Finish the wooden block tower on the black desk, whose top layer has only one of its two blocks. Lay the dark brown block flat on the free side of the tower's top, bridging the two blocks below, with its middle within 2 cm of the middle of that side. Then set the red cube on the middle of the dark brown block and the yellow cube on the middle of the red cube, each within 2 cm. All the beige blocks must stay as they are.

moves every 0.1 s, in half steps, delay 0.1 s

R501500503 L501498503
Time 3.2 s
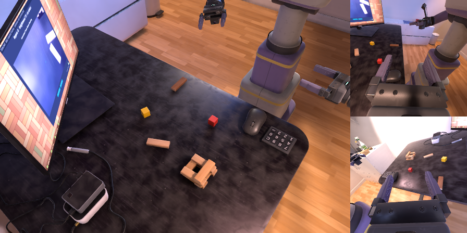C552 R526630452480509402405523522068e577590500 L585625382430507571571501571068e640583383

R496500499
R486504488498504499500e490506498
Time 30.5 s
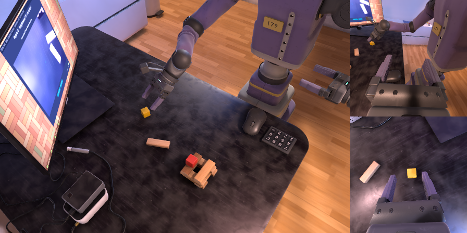C552 R469667397436567463450500586055e512640469 L585625382430507571571500571068e662597376

hold
hold
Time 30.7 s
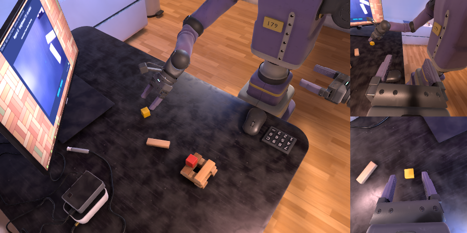C552 R468668398436567463450500586055e512640470 L585625382430507571571500571068e661597376

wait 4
R502500501
hold
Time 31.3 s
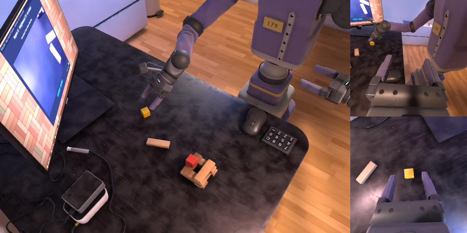C552 R468668398436567463450500587055e512640470 L585625382430507571571500571068e661597376

hold
hold
R493516497
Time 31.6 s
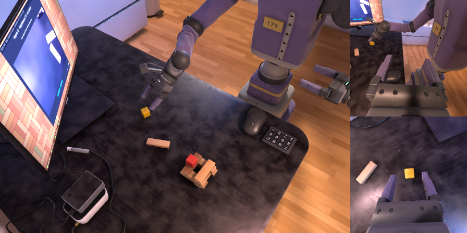C552 R468668398436567463450500587055e512640470 L585625382430507571571500571068e662597376

R483534493
R483536493
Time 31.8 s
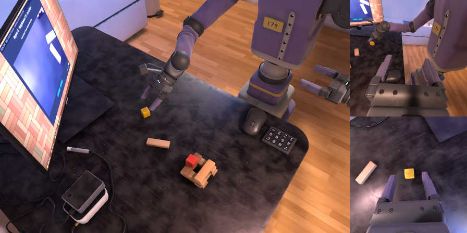C552 R467670397436567463450500587055e512641469 L585625382430507571571500571068e662597376

R487532495
R491526496
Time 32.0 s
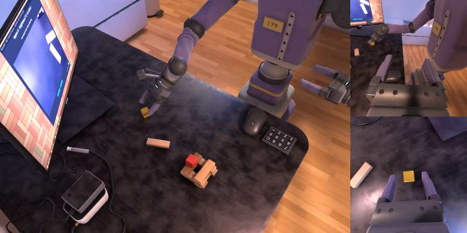C552 R465674396436567463450500587055e513641468 L585625382430507571571500571068e662597376

R494516498
R498508499
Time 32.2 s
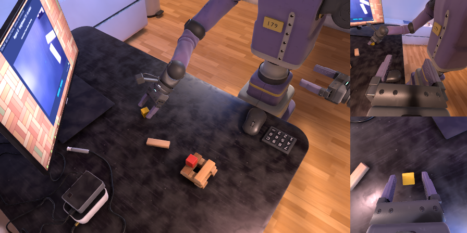C552 R464678396436567463450500587055e513642466 L585625382430507571571500571068e662597376

R501502503
hold
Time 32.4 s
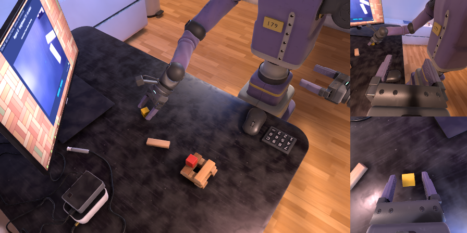C552 R464679395436567463450500587055e513642466 L585625382430507571571500571068e662597376

R501498503500502500460
R501498503500502500460
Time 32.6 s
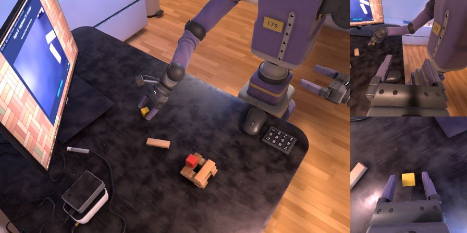C552 R464679395436567463450500587055e513642466 L585625382430507571571500571068e662597376

R501498503500500500460
R501498503500500500460
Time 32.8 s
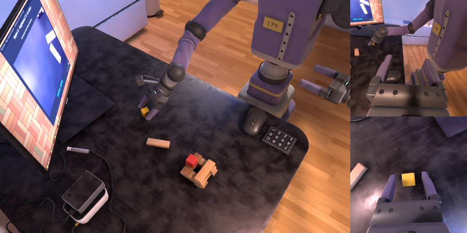C552 R464679395436567463451500587052e513642466 L585625382430507571571500571068e662597376

R499498502500500500463
hold
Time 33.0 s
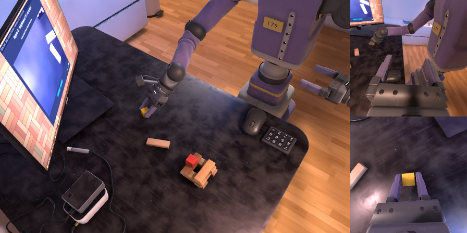C552 R464679395436567463451500587025e513642466 L585625382430507571571500571068e662597376

hold
hold
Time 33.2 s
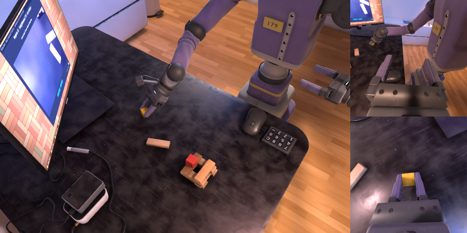C552 R464679395436567463451500587025e513642466 L585625382430507571571500571068e662597376

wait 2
R505482498
R511464489500498500500
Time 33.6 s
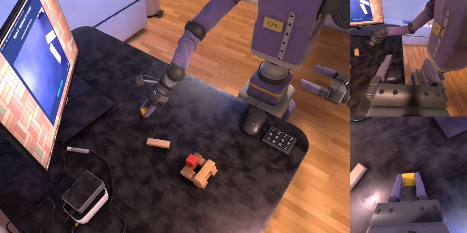C552 R464678395436567464451500587025e513642466 L585625382430507571571500571068e662597376

R525454465500492500500
R541452441500486500500
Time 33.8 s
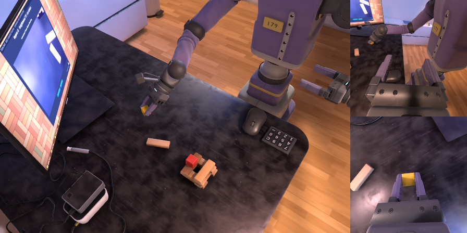C552 R465674393436567463449500586025e513641465 L585625382430507571571500571068e662597376

R552454426500484500500
R557456417498482499500
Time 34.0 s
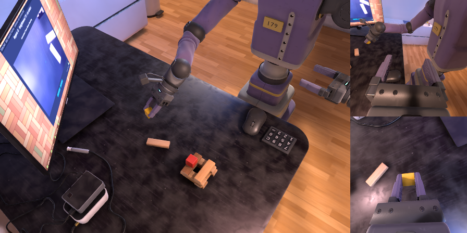C552 R471668385439567459444500583025e512641461 L585625382430507571571500571068e662597376

R560460414498480499500e515494431
R560462414500480500500
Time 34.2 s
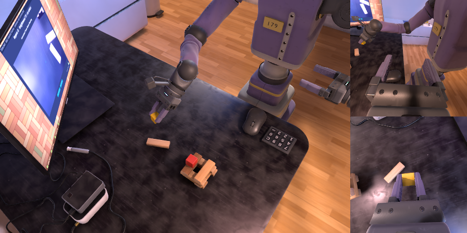C552 R477664375442567455439500579025e513640454 L585625382430507571571500571068e661597376

R562466415500480500500
R562468415498480499500
